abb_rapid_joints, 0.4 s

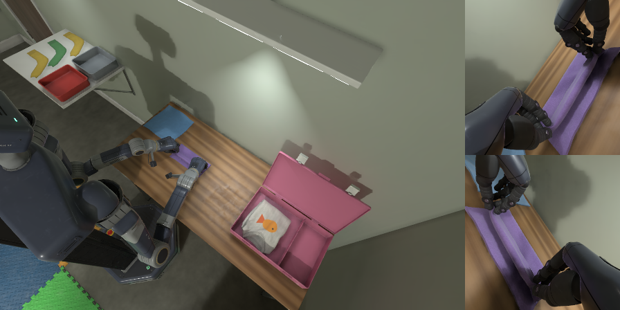R joints 93 24 -107 98 29 -38 -18, 490 -181 37, 28 0 -96, 85 47 25, 0, tips 15 37 126, 21 52 126, 4 53 126, -12 47 121, -27 49 109. L joints -51 5 22 91 -11 -44 2, 489 -8 36, 28 0 -96, -85 47 -25, 0, tips 15 -41 125, 22 -56 126, 3 -53 126, -13 -47 122, -28 -49 109. Torso joints 603. Base. Camera 118 -602 1161, 43 25 -87, 59 -81 6
T_ROB_R: MoveAbsJ [92.8,24.3,-107.4,97.5,29.3,-38.2,-17.6], vmax, fine, tool0;
T_ROB_R: g_MoveTo 0.3;
T_ROB_R: Set_thumb [14.9,37.3,125.8];
T_ROB_R: Set_index [21.1,52.4,126.2];
T_ROB_R: Set_middle [4.4,52.7,126.3];
T_ROB_R: Set_ring [-12.4,46.7,121.4];
T_ROB_R: Set_little [-27.2,48.8,109.0];
T_ROB_L: MoveAbsJ [-50.5,4.8,21.9,90.6,-10.8,-43.6,1.5], vmax, fine, tool0;
T_ROB_L: g_MoveTo 0.0;
T_ROB_L: Set_thumb [15.5,-40.8,125.1];
T_ROB_L: Set_index [21.6,-56.1,126.0];
T_ROB_L: Set_middle [3.4,-53.1,126.3];
T_ROB_L: Set_ring [-12.7,-47.1,121.7];
T_ROB_L: Set_little [-27.8,-49.2,109.0];
Set_torso [603.1];
Set_base [0.0,0.0,0.0];

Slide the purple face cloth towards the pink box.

T_ROB_R: MoveAbsJ [91.5,24.3,-106.4,97.0,29.7,-41.0,-16.9], vmax, fine, tool0;
T_ROB_R: g_MoveTo 0.0;
T_ROB_R: Set_thumb [16.6,55.1,119.8];
T_ROB_R: Set_index [20.0,41.9,122.7];
T_ROB_R: Set_middle [4.5,48.4,124.3];
T_ROB_R: Set_ring [-12.4,47.2,121.1];
T_ROB_R: Set_little [-27.1,48.8,109.0];
T_ROB_L: MoveAbsJ [-49.9,5.5,22.0,90.0,-8.3,-46.3,0.2], vmax, fine, tool0;
T_ROB_L: Set_thumb [16.0,-54.7,120.4];
T_ROB_L: Set_index [20.8,-47.9,123.0];
T_ROB_L: Set_middle [4.1,-47.4,123.5];
T_ROB_L: Set_ring [-11.9,-47.3,121.7];
T_ROB_L: Set_little [-27.6,-49.6,108.9];
Set_base [-0.1,0.0,0.0];
